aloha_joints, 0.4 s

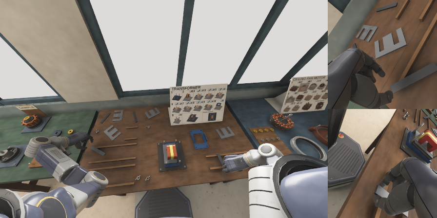R joints -59 -49 73 88 83 -90 -115, 210 -379 841, 0 0 -100, 2 100 0, 5, tips 15 33 124, 15 62 125, 7 45 63, -10 43 56, -22 42 51. L joints 33 26 23 72 27 -93 -83, 439 437 870, 0 0 -100, -85 52 0, 18, tips 15 -24 124, 15 -70 126, 6 -43 74, -10 -40 66, -21 -40 59. Torso joints 680. Base. Camera 109 -9 1541, 65 -7 -76, -10 -99 0
[0.572, 0.451, 0.406, 1.261, 0.474, -1.617, -1.453, 0.19, 0.015, -0.024, 0.124, 0.015, -0.070, 0.126, 0.006, -0.043, 0.074, -0.010, -0.040, 0.066, -0.021, -0.040, 0.059, -1.025, -0.863, 1.266, 1.530, 1.443, -1.570, -2.010, 0.05, 0.015, 0.033, 0.124, 0.015, 0.062, 0.125, 0.007, 0.045, 0.063, -0.010, 0.043, 0.056, -0.022, 0.042, 0.051, 0.680, 0.000, 0.000, 0.000]

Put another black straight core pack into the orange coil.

[0.572, 0.451, 0.406, 1.261, 0.474, -1.617, -1.453, 0.18, 0.014, -0.024, 0.125, 0.015, -0.070, 0.126, 0.006, -0.043, 0.074, -0.010, -0.040, 0.065, -0.021, -0.040, 0.059, -1.028, -0.877, 1.284, 1.559, 1.458, -1.590, -1.986, 0.00, 0.016, 0.046, 0.120, 0.017, 0.049, 0.121, 0.007, 0.045, 0.063, -0.010, 0.044, 0.056, -0.021, 0.042, 0.051, 0.680, 0.000, 0.000, 0.000]
